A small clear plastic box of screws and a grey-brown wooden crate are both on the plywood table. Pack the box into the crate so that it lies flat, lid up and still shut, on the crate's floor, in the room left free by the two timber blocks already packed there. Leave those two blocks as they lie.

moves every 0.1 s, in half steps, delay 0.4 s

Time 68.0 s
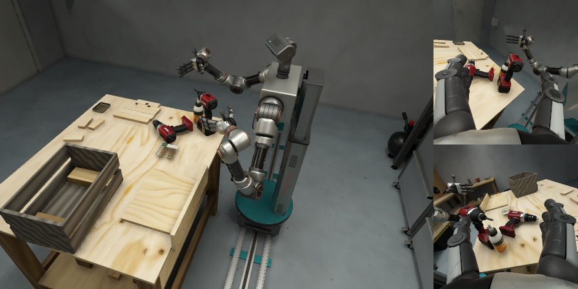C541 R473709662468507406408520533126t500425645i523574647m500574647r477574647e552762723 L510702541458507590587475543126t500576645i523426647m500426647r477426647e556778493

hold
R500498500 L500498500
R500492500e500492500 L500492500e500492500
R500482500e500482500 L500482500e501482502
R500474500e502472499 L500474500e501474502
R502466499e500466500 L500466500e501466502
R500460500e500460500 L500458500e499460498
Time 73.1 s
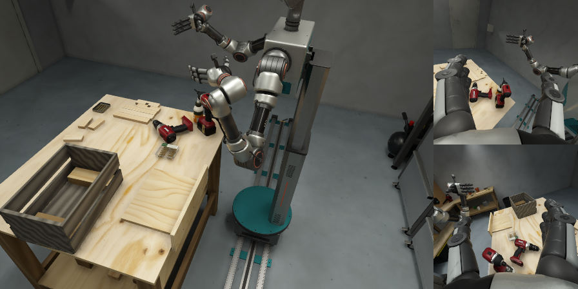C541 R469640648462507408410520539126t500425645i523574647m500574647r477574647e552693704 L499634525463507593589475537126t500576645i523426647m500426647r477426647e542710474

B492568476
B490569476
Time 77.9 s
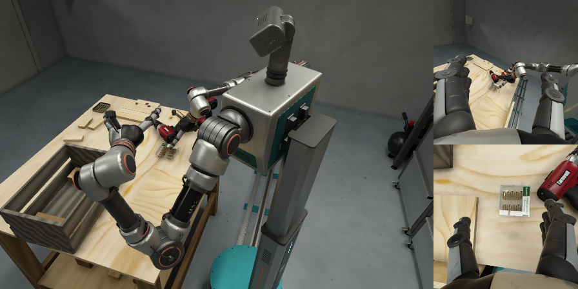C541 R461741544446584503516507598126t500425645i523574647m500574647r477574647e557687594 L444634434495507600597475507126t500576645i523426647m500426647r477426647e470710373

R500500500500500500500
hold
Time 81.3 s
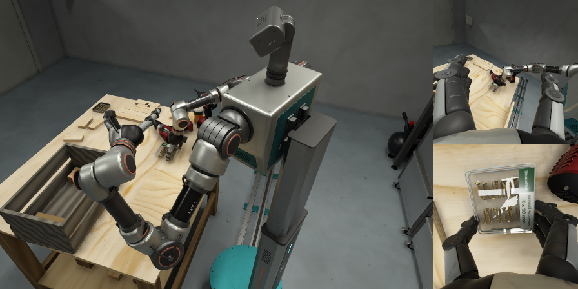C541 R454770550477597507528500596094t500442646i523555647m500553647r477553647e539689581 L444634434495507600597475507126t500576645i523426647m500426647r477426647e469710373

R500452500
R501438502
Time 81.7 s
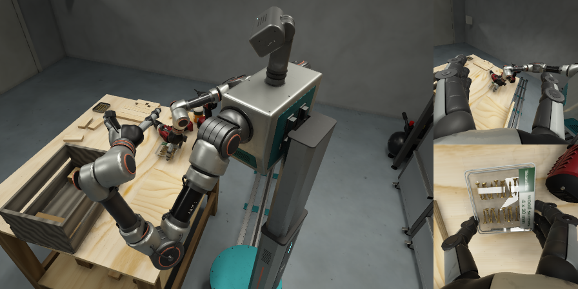C541 R454768550477597507528500596094t500441646i523554646m500553647r477553647e539688582 L444634434495507600597475507126t500576645i523426647m500426647r477426647e469710373

R499406498
R500402500
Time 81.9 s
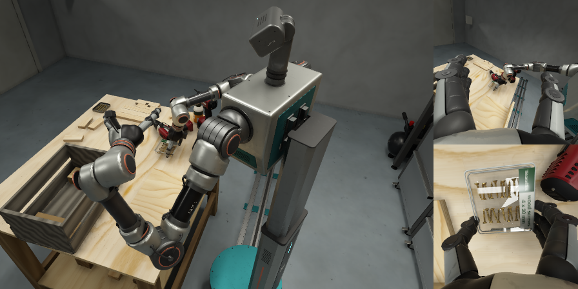C541 R454762550476597507528500596094t500441646i523554646m500553647r477553647e539686583 L444634434495507600597475507126t500576645i523426647m500426647r477426647e469710373

R500400500
R500400500
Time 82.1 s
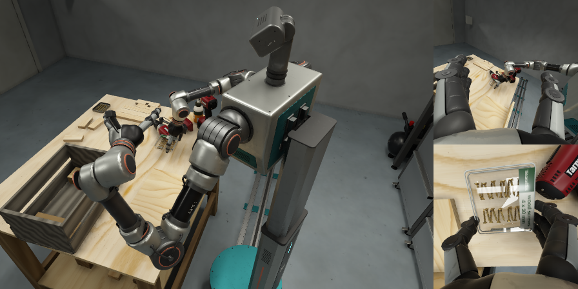C541 R454756550476597507528500596094t500441646i523554646m500553647r477553647e539682586 L444634434495507600597475507126t500576645i523426647m500426647r477426647e469710373

R498400501
R498402501
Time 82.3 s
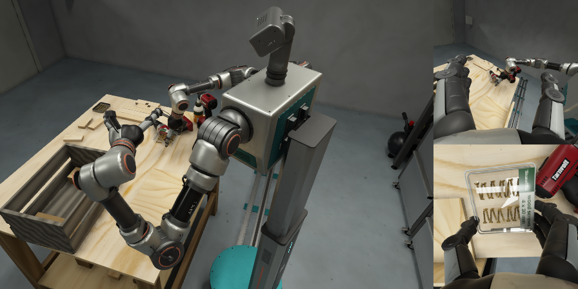C541 R454743550476597507528500596094t500441646i523554646m500553647r477553647e538677589 L444634434495507600597475507126t500576645i523426647m500426647r477426647e469710373

R500408500
R500420500
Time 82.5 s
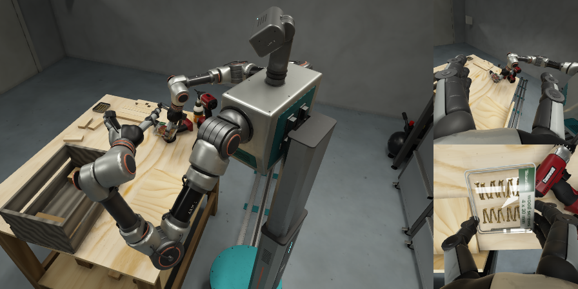C541 R454731550476597507528500596094t500441646i523554646m500553647r477553647e538672591 L444634434495507600597475507126t500576645i523426647m500426647r477426647e469710373

R500436500
R500454500
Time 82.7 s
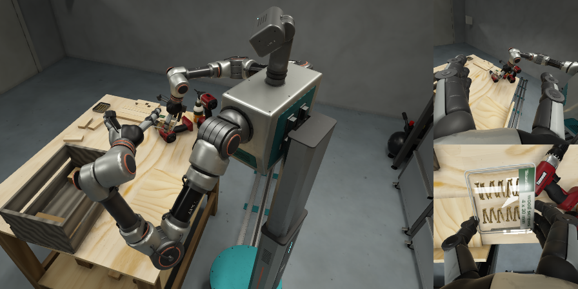C541 R454720550476597507528500596094t500441646i523554646m500553647r477553647e537666592 L444634434495507600597475507126t500576645i523426647m500426647r477426647e469710373

R497476500
hold
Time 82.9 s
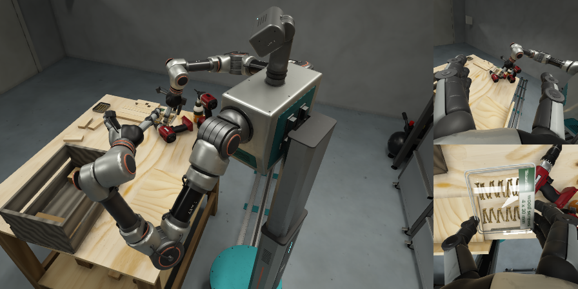C541 R454713550476597507528500596094t500441646i523554646m500553647r477553647e536661593 L444634434495507600597475507126t500576645i523426647m500426647r477426647e469710373

R500500500
hold
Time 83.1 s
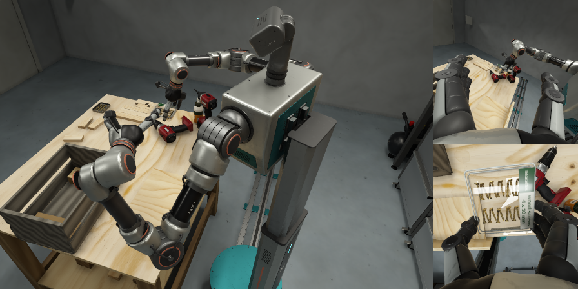C541 R454704550476597507528500596094t500441646i523554646m500553647r477553647e535657594 L444634434495507600597475507126t500576645i523426647m500426647r477426647e469710373

hold
B500500504
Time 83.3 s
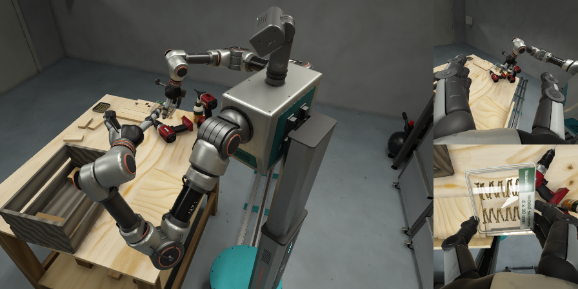C541 R454702550477597507528500596094t500441646i523554646m500553647r477553647e535656594 L444634434495507600597475507126t500576645i523426647m500426647r477426647e469710373

B500500511
B500500520
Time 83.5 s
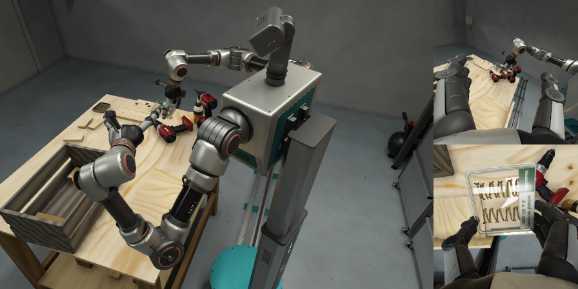C541 R454702550477597507528500596094t500441646i523554646m500553647r477553647e535656594 L444634434495507600597475507126t500576645i523426647m500426647r477426647e469710373

B500500528
B500500535
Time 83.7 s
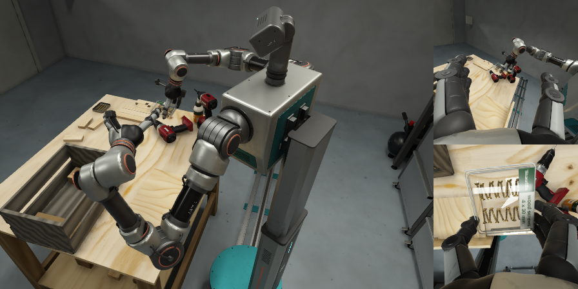C541 R454702550477597507528500596094t500441646i523554646m500553647r477553647e535656594 L444634434495507600597475507126t500576645i523426647m500426647r477426647e469710373

B500500542
B500500548
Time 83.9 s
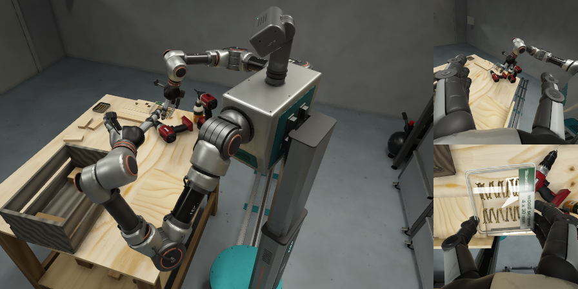C541 R452703548477597506526500597094t500441646i523554646m500553647r477553647e533656593 L445634432493507599596475509126t500576645i523426647m500426647r477426647e471710371

B500500555
B500500561
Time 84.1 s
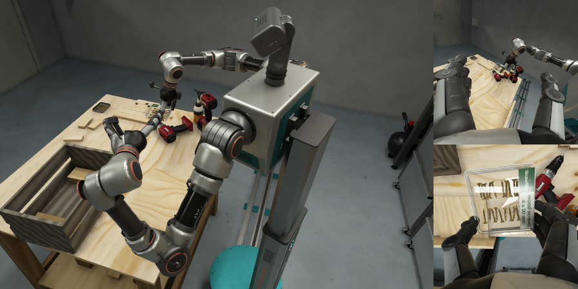C541 R449703544476597505522500597094t500441646i523554646m500553647r477553647e527656592 L446634428489507599596475512126t500576645i523426647m500426647r477426647e475710367

B500500566
B500500570
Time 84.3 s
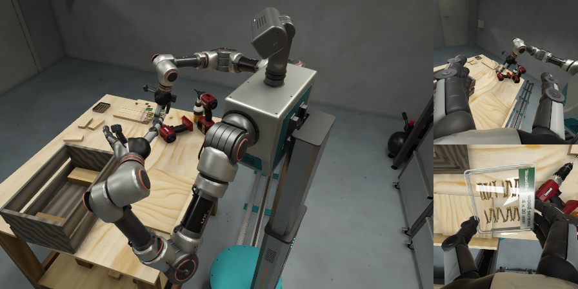C541 R442703534476597503514500599094t500441646i523554646m500553647r477553647e519656589 L449634418481507598595475520126t500576645i523426647m500426647r477426647e481710362

B500500573
B500500576
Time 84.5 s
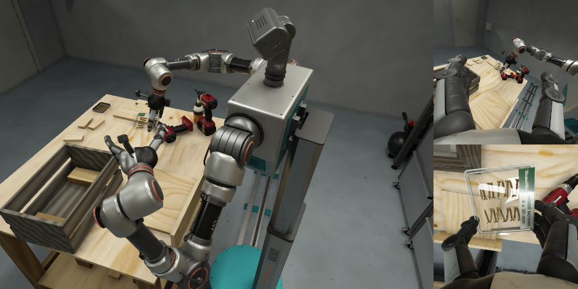C541 R438703526476597502508500600094t500441646i523554646m500553647r477553647e508656585 L452634411475507597593475526126t500576645i523426647m500426647r477426647e489710355

B500500579
B500500581
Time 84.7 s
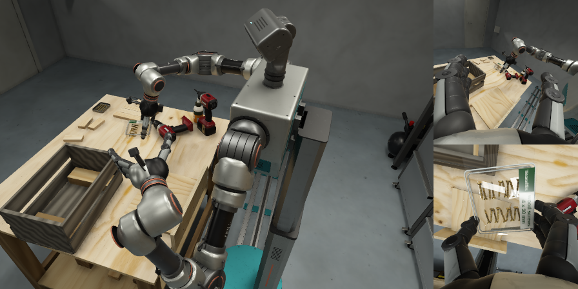C541 R430703509476597499495500600094t500441646i523554646m500553647r477553647e496656579 L459634397462507592589475538126t500576645i523426647m500426647r477426647e500710348

B500500582
B500500581
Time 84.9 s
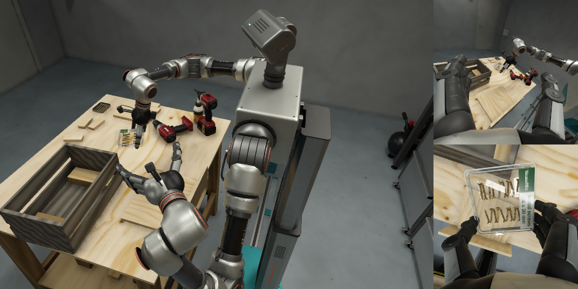C541 R426703493476597496483500599094t500441646i523554646m500553647r477553647e483656570 L467634385452507587584475548126t500576645i523426647m500426647r477426647e513710342

B500500580
B500500578
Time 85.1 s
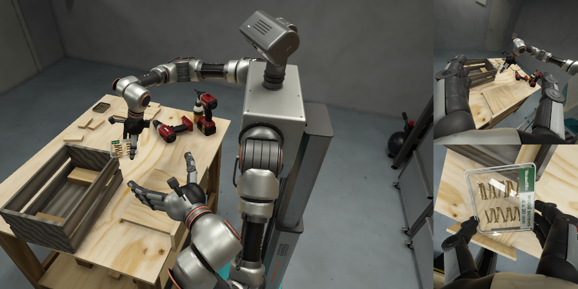C541 R423703480477597494474500597094t500441646i523554646m500553647r477553647e470656560 L474634376444507583579475556126t500576645i523426647m500426647r477426647e528710337

B500500576
B500500573
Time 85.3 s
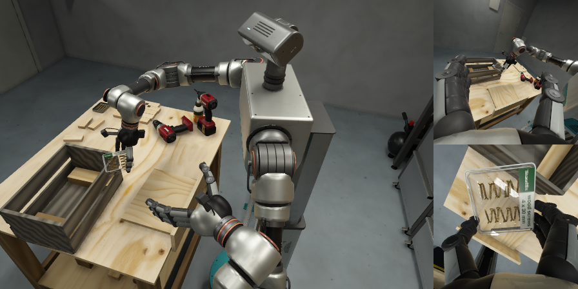C541 R422703458478597490459500591094t500441646i523554646m500553647r477553647e458656547 L489634363432507573569475568126t500576645i523426647m500426647r477426647e544710333

B500500569
B500500564
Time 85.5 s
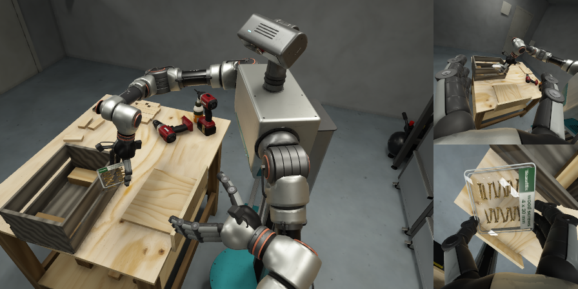C541 R423703440480597488448500586094t500441646i523554646m500553647r477553647e448656533 L501634355423507564561475576126t500576645i523426647m500426647r477426647e560710332

B500500558
B500500552
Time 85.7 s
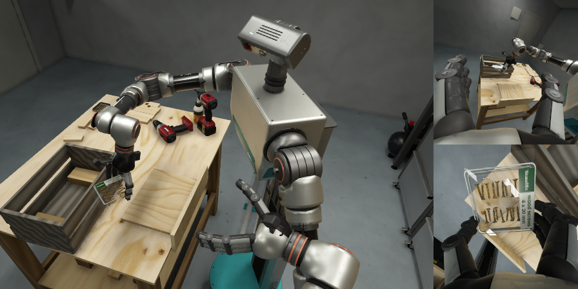C541 R426703424481597485439500579094t500441646i523554646m500553647r477553647e440656519 L514634348416507554551475582126t500576645i523426647m500426647r477426647e575710332

B500500546
B500500540
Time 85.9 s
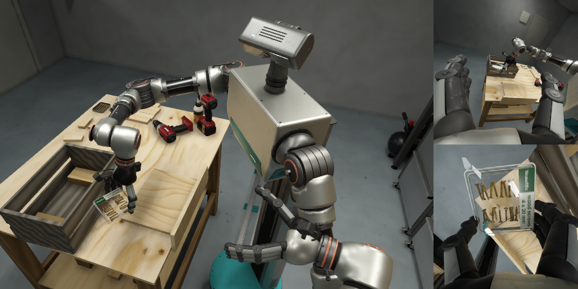C541 R431703410483597483431500572094t500441646i523554646m500553647r477553647e434656505 L526634343411507545542475587126t500576645i523426647m500426647r477426647e589710334

B500500532
B500500525
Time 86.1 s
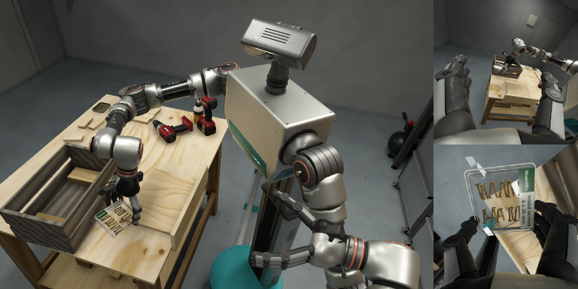C541 R435703401484597482426500567094t500441646i523554646m500553647r477553647e431656493 L534634341408507539536475590126t500576645i523426647m500426647r477426647e600710337

B500500517
B500500509
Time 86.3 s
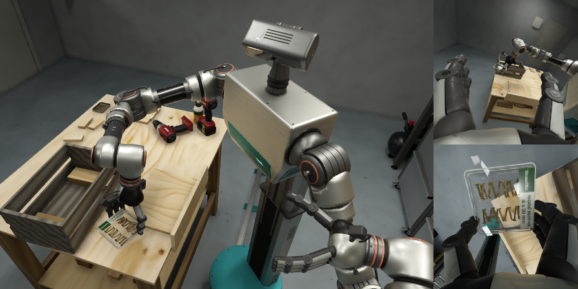C541 R440702390485597481420500561094t500441646i523554646m500553647r477553647e429656483 L545634339405507531528475593126t500576645i523426647m500426647r477426647e609710340

hold
hold
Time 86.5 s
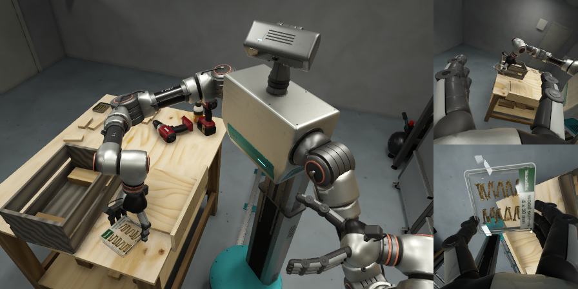C541 R444702384486597480418500557094t500441646i523554646m500553647r477553647e428656476 L550634338404507527524475594126t500576645i523426647m500426647r477426647e616710342

hold
hold
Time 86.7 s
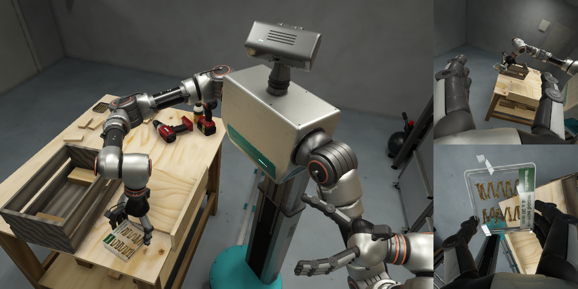C541 R445702382487597480417500555094t500441646i523554646m500553647r477553647e427656472 L553634338403507525522475594126t500576645i523426647m500426647r477426647e619710344

hold
R490500513
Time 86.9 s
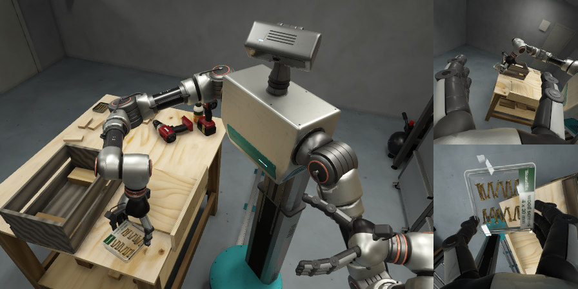C541 R446702381487597480416500555094t500441646i523554646m500553647r477553647e427656471 L553634338403507524522475594126t500576645i523426647m500426647r477426647e619710344

R474502529500498500500
R458502547500496500500
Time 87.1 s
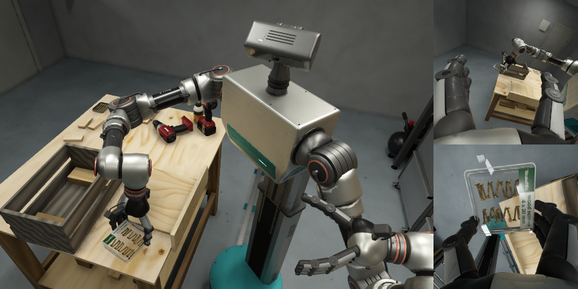C541 R445703381487597480416500555094t500441646i523554646m500553647r477553647e427656472 L553634338403507524522475594126t500576645i523426647m500426647r477426647e619710344

R444502562500494500500
R435504574500494500500
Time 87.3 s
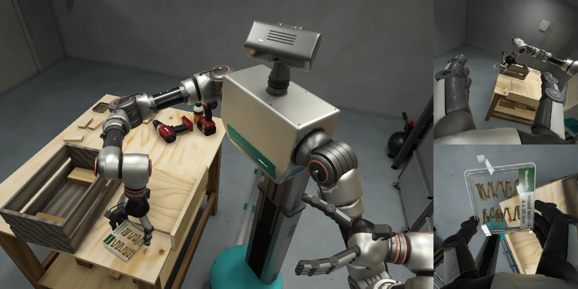C541 R445702382487597480416500555094t500441646i523554646m500553647r477553647e427656472 L553634338403507524522475594126t500576645i523426647m500426647r477426647e619710344

R431506577500494500500
R429504579500494500500
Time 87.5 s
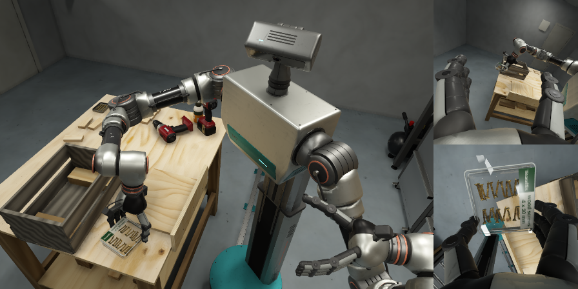C541 R442703385487597480416500554094t500441646i523554646m500553647r477553647e426656475 L553634338403507524522475594126t500576645i523426647m500426647r477426647e619710344

R430504580500494500500
R430506580502494499500
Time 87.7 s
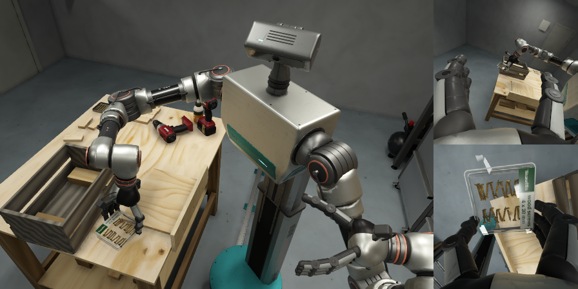C541 R437703391487597479415500552094t500441646i523554646m500553647r477553647e424656483 L553634338403507524522475594126t500576645i523426647m500426647r477426647e619710344

R429506579502492499500
R427506580500492500500
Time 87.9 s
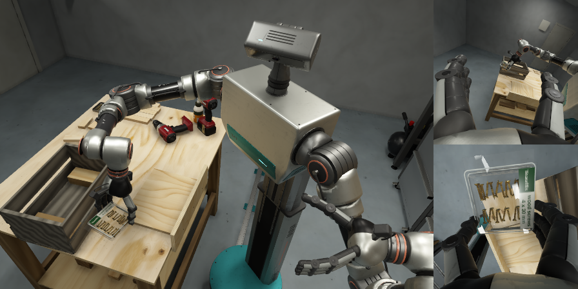C541 R427704402488597479413500550094t500441646i523554646m500553647r477553647e422656493 L553634338403507524522475594126t500576645i523426647m500426647r477426647e619710344

R429506579500494500500
R429504579500494500500
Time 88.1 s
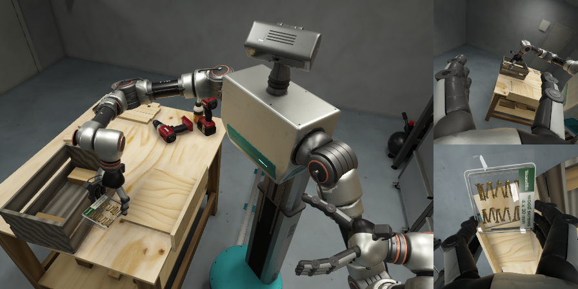C541 R421704408488597478412500548094t500441646i523554646m500553647r477553647e421656503 L553634338403507524522475594126t500576645i523426647m500426647r477426647e619710344

R430504580501492502500
R429506579501492502500
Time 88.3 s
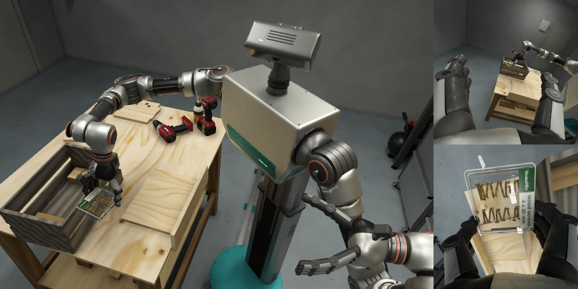C541 R413705417489597479411500545094t500441646i523554646m500553647r477553647e421656512 L553634338403507524522475594126t500576645i523426647m500426647r477426647e619710344

R429508579500492500500
R429508581498490501500
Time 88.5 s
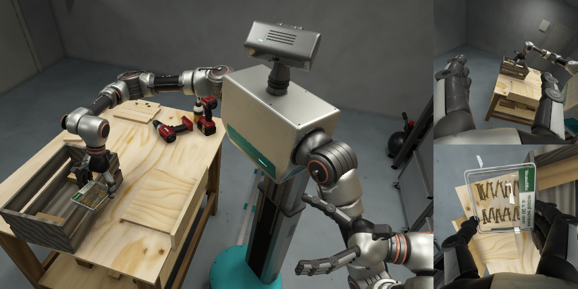C541 R403706428490597478409500543094t500441646i523554646m500553647r477553647e422655521 L553634338403507524522475594126t500576645i523426647m500426647r477426647e619710344

R429506579498490501500
R429508579500490500500
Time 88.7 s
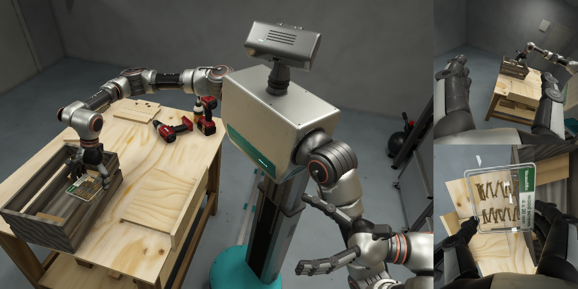C541 R397706435490597478408500540094t500441646i523554646m500553647r477553647e424655528 L553634338403507524522475594126t500576645i523426647m500426647r477426647e619710344

R429508579501490502500
R434506575501490502500
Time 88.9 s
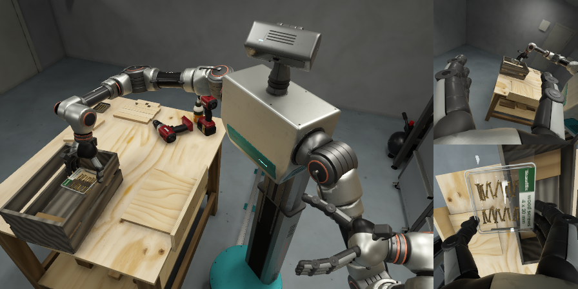C541 R387707446492597478407500536094t500441646i523554646m500553647r477553647e425655533 L553634338403507524522475594126t500576645i523426647m500426647r477426647e619710344

R441506567501490502500
R453506553501492502500
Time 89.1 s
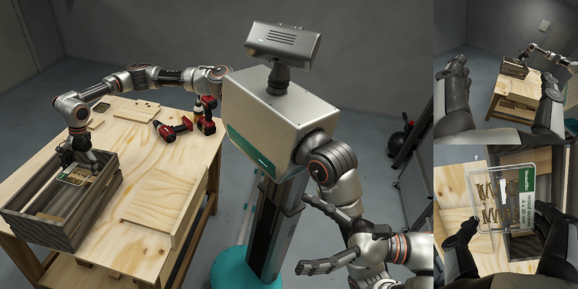C541 R379708454493597477405500532094t500441646i523554646m500553647r477553647e427655538 L553634338403507524522475594126t500576645i523426647m500426647r477426647e619710344

R468506537500494500500
R484504519
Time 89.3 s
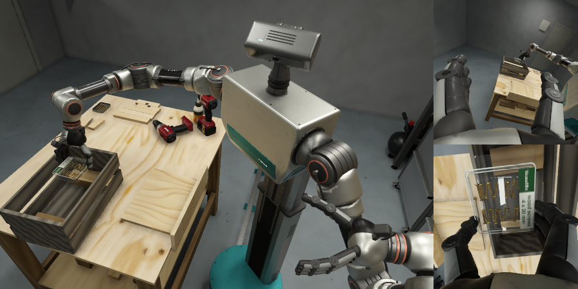C541 R371709463493597477404500528094t500441646i523554646m500553647r477553647e428654540 L553634338403507524522475594126t500576645i523426647m500426647r477426647e619710344

hold
R500498500
